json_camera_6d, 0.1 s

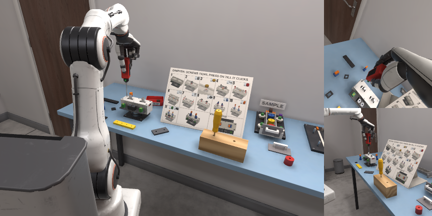R -194 -217 1081, 0 88 47, 12 -47 88, 36, tips 23 36 176, 33 93 178, 10 94 178, -15 61 79, -31 59 72. Base. Camera 1391, 2 -89 -46
{"arm": {"position": [-0.194, -0.217, 1.081], "rotation": [-0.993, -0.052, 0.106, 0.118, -0.468, 0.876], "gripper": 0.036, "thumb": [0.023, 0.036, 0.176], "index": [0.033, 0.093, 0.178], "middle": [0.010, 0.094, 0.178], "ring": [-0.015, 0.061, 0.079], "little": [-0.031, 0.059, 0.072]}, "base": [0.000, 0.000, 0.000]}

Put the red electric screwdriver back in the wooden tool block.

{"arm": {"position": [-0.194, -0.218, 1.081], "rotation": [-1.000, 0.012, -0.018, -0.021, -0.472, 0.881], "gripper": 0.021, "thumb": [0.032, 0.075, 0.162], "index": [0.030, 0.072, 0.171], "middle": [0.008, 0.077, 0.171], "ring": [-0.015, 0.061, 0.079], "little": [-0.031, 0.059, 0.072]}, "base": [0.000, 0.000, 0.000]}
